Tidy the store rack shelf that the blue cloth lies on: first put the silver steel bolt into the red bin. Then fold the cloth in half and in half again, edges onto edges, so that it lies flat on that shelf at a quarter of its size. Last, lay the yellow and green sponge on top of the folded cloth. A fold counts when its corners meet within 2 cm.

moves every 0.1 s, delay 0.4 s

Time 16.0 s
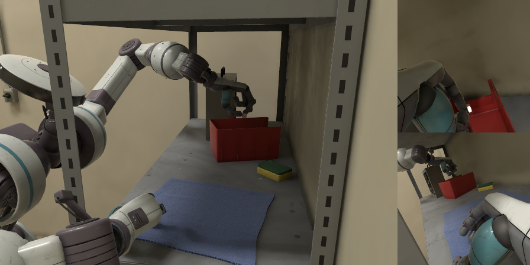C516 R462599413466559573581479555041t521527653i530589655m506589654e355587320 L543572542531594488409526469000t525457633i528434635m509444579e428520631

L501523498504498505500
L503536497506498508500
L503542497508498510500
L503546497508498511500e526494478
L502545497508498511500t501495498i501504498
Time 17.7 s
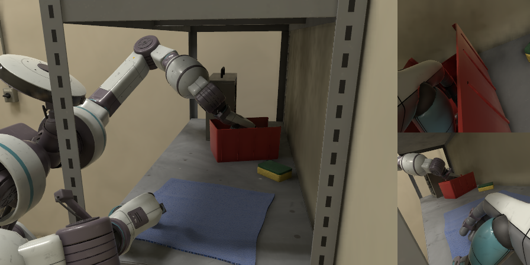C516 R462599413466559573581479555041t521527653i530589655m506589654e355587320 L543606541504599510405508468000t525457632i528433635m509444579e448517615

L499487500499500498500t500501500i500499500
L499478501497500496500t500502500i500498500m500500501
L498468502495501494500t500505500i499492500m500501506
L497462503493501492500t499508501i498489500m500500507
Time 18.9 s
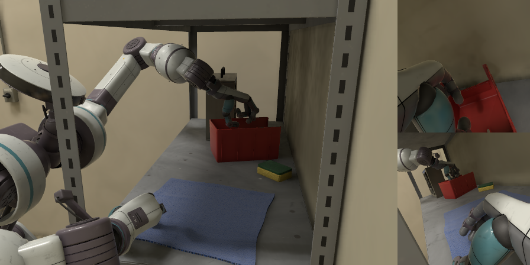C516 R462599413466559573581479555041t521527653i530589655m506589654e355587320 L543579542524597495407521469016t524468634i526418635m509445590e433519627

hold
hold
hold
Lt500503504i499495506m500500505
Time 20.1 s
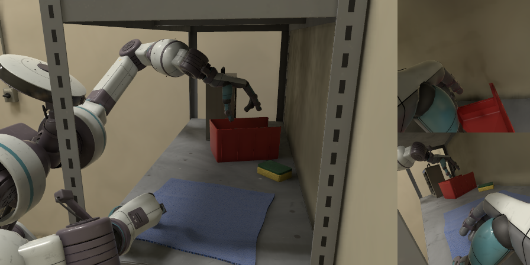C516 R462599413466559573581479555041t521527653i530589655m506589654e355587320 L543568542531594489409526469088t524501655i526378655m505406650e429521631

Lt500501500
hold
hold
L495499491497503500500t500498501i500506501m500502500
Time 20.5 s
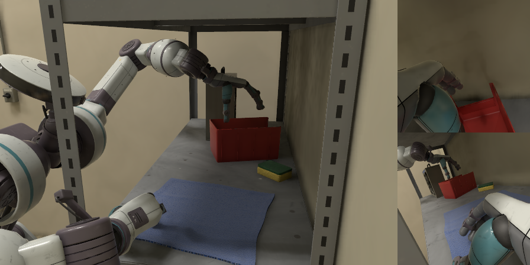C516 R462599413466559573581479555041t521527653i530589655m506589654e355587320 L543568542531594489409526469119t521513652i530370653m506370655e429521631

L490498481495507500500t500494502i500510502m500505500
L483499471493510501500t500492501i500512501m500509500
L478501464492513503500t500490501i500511500m500510500e502509506
L473503459493514504500t500489500i500511500m500511500e504508504
L470506457494515504500t500490500i500510500m500511500
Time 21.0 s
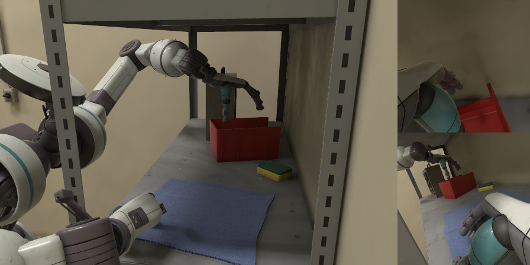C516 R462599413466559573581479555041t521527653i530589655m506589654e355587320 L541568539530594485408525471119t522512652i530374654m506371655e429521632

L467509457496515504500t500490500i500510500m500511500
L466510458497515504500t500490500i500511500m500511500
L465513459499515504500t500490500i500511500m500511500
L464516460500515504500t500491500i500511500m500511500
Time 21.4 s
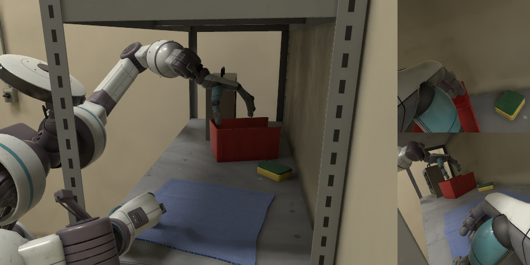C516 R462599414466559573581479555041t521527653i530589655m506589654e355587320 L531568524523593472403520486093t522500654i530389655m506383655e429524633

L463519461502515504500t500491500i500511500m500511500
L463521463503514503500t500491500i500505500m500511500
L462523464504514502500t500491500i500504500m500505500e514490484
L463525465505514502500t500492500m500505500
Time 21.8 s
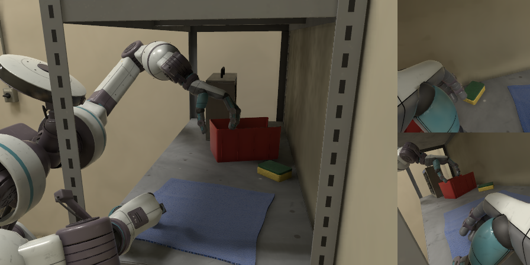C516 R462599413466559573581479555041t521527653i530589655m506589654e355587320 L516573506512593466401515507067t522488654i530402655m506397655e431522631

L465528469505513501500t500494499i500507499m500503499
L468529472505511501500t500500499i500501500m500502500
L473528478504509500500t500499500i500499500m500501500
L480526484503507500500
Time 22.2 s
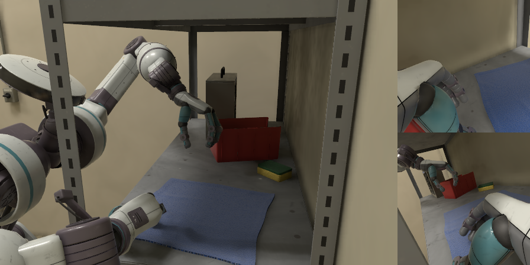C516 R462599413466559573581479555041t521527653i530589655m506589654e355587320 L500582491502595470404511527047t522477654i530410655m506408655e436517625

L487522491502504500500
L493517496501503500500
L498509498
L500503500
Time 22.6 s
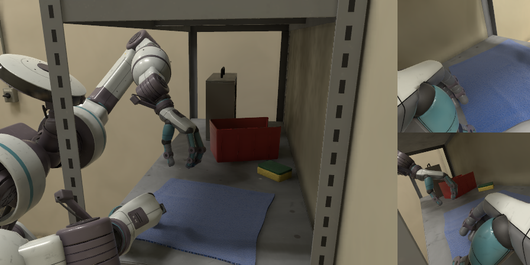C516 R462599413466559573581479555041t521527653i530589655m506589654e355587320 L487593480498597477410508542042t522474653i530412655m506411654e441511615

hold
L499500500
L500501500
R499504502 L501504499
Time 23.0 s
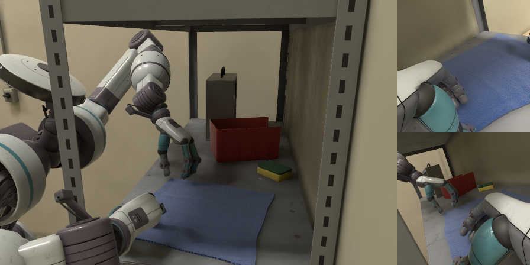C516 R462599413466559573581479555041t521527653i530589655m506589654e355587320 L484599478497598479411508545041t522473653i530411655m506411654e445510610

R498507505 L502508498501500501500
R498508506 L502510497
R498507505 L502510498
R499506503 L501508499
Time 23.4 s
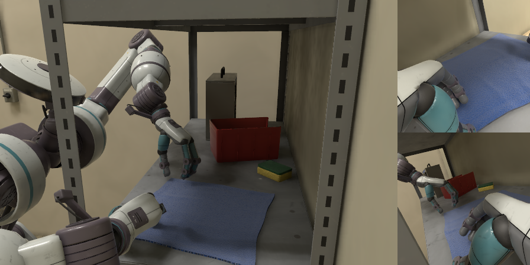C516 R462599413466559573581479555041t521527653i530589655m506589654e355587320 L484600478497598478411508545041t522473653i530411655m506411654e445510611

R499506502 L500507500
R500506500 L500508500
R501506499t497498500 L501507500t499500500
R502507498499500501500t496497501 L501506500
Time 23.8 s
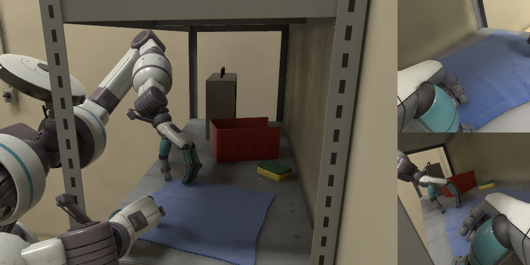C516 R461602416466559573581479555040t523528653i530589655m506589654e355587320 L485603477496598479411506545041t522473653i530411655m506411654e447510608

R502508499t495496501
R502508499t493495501m498499501 L501505501
R502508498m497499500
Rt492494500 L502505500t498502500
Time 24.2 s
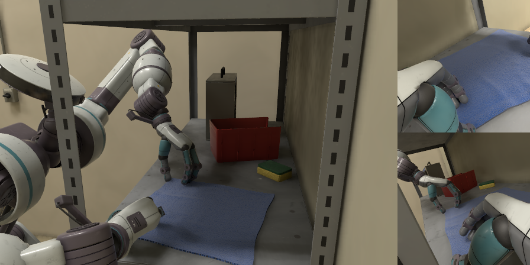C516 R461603416466559574581478555039t525530653i530589655m507590654e355588320 L485604478497598479411506545041t522472653i530411655m506411654e448510608

R502508498t491493500m497498500
Rt490493500 Lt497503500
Rt490492500m497497501
Rt489492500
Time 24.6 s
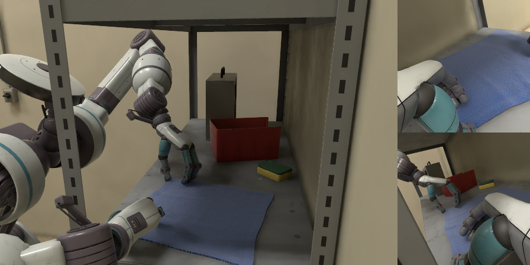C516 R461603415466559574581478555039t525530653i530589655m507590654e355587320 L484604478497598479411507545040t523471653i530411655m506411654e448510608

Rt488492500m496497500 Lt497503501m500500501
R503509498t493497500i500498500m498498500 L502504500t498501501i500502500m500501501
R504509498t496503500i500495500m499499500 L503504499t499497500i500505500m500505500
R505509499t497503500i500495500 L505505498t499495500i500505500
R507508499t497504500i500494500 L506505498i500505500m500505500
R507508500t497503500i500494500 L506504498t500496500i500505500m500505500
R507508501t496503500i500494500 L506504499t500496500i500505500
R506507501t496503500i500494500 L506504499t499496500i500505500m500504501
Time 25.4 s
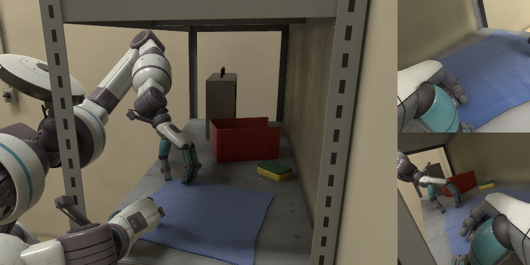C516 R461603415466559574581478555039t524529653i530587655m507590655e355587320 L485603478497598479411507545039t522472653i530413655m506412655e448511608

R506507501t497503500i500494500 L506504498t499496500i500505500m500504501
R507507501t497503500i500494500 L506504498t499496500i500505500m499504501
R507507501t497503500i500494500 L506504499t500495500i500506500m499504501
R506507501t497504500i500494500 L506504499t500495500i500506500m500504501
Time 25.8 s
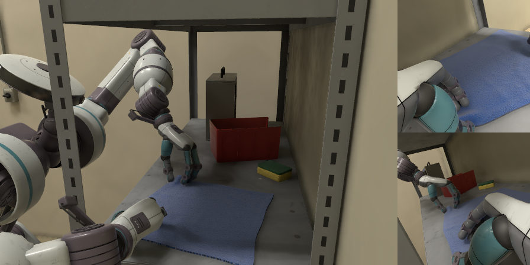C516 R463603415466559574581478555029t525534653i530580655m507588654e357585320 L486604477497598479411507545027t522467653i530420655m506419654e448510608

Rt498504500i500494500 Lt500495500i500506500m500504501
Rt498504500i500494500 Lt499495500i500506500m500504501
Rt498504500i500493500 Lt499495500i500506500m500504501
Rt498504500i500493499 Lt500495500i500506500m500498501
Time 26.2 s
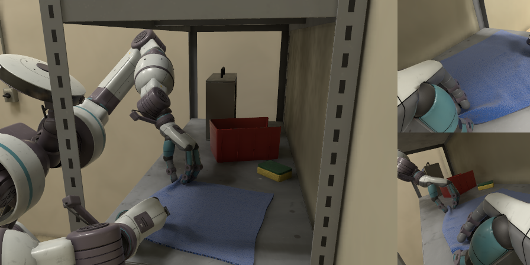C516 R464603416466559573581478555021t524538653i530573655m507587654e358582320 L488603477497598479411507545016t522462653i530426655m506425654e449511607

Rt498504500 Lt500494500i500507499
Rt499504500 Lt500493499
Rt499505500 Lt500494499
Rt499506499 Lt501488496i499511496m500502500
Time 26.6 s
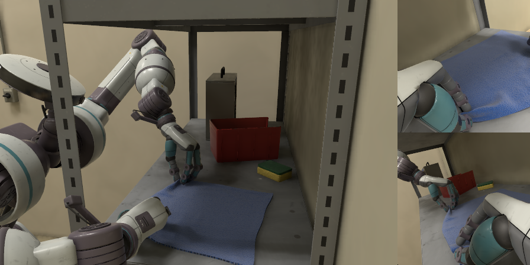C516 R465603416466559574581478555012t523543653i530566655m507587654e359582320 L488603477497598479411507545004t521456654i530433655m506431654e449511607

Rt499506499 Lt502479493i499517494m500505499
R503506500t499507499 L502504499t502473489i499521491m500507497
R505502499 L504499498e503505502
R507497498t499505499m498502501 L506494498t502474490m500504498e504508505
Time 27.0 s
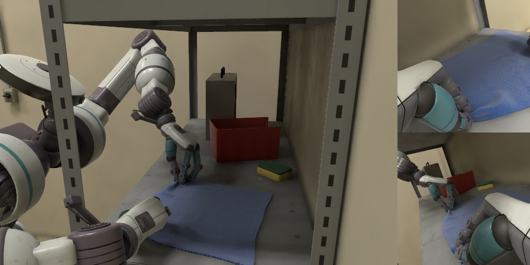C516 R465603416466559574581478555007t523546654i530562655m507587654e359582320 L488603477497598479411507545002t522455654i530434656m506430653e449511607

R510490498t500511496i499491497m499498500 L509488497e506510506
R511484497t502520492i499485494m500494498 L511482497e503505504
R511481497500500500500t503525490i499481492m500492498 L511481496
R511482496t503524490e510490501 L511482496
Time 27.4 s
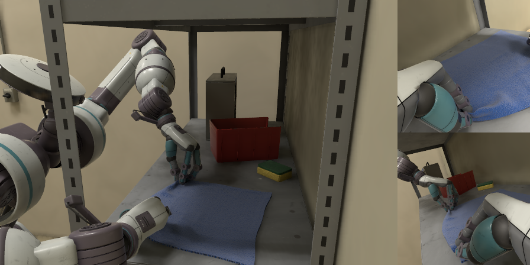C516 R465603416466559573581478555006t522549654i530564655m507587654e359581320 L489603476497598479411507545000t522453654i532435656m506434652e450511607

R508489497m500497499 L507489497
R504497498
Rt506515494m500499500
hold
